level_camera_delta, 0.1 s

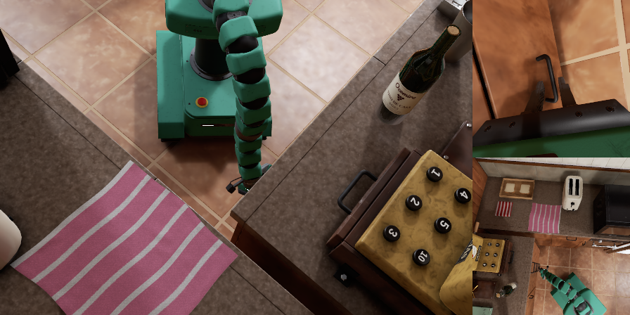R 268 1679 566, 23 74 -64, -60 62 50, 28. Camera 1874, 11 90 42, 99 -12 0

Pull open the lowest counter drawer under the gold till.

R504514488500500499500
